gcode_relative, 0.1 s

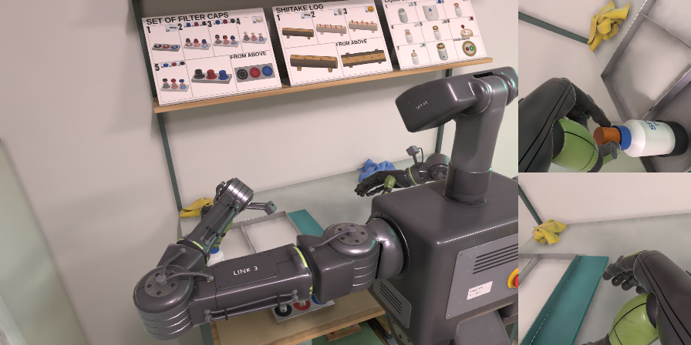R 431 -89 163, -1 79 -61, 100 1 0, 83, tips 15 -3 124, 21 95 125, 4 96 125, -12 97 121, -27 95 107. L 398 420 164, 4 39 -92, -100 6 -2, 7, tips 15 -32 124, 15 -63 124, 7 -45 63, -10 -43 56, -22 -42 51. Base. Camera -378 480 699, 88 -23 -41, -29 -95 -9

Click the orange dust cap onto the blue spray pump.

T1 G91 G1 X0.0 Y0.0 Z0.0 A0.0 B0.0 C0.0 S83.2
T2 G91 G1 X0.0 Y-0.2 Z1.5 A0.0 B0.0 C0.0 S0.0
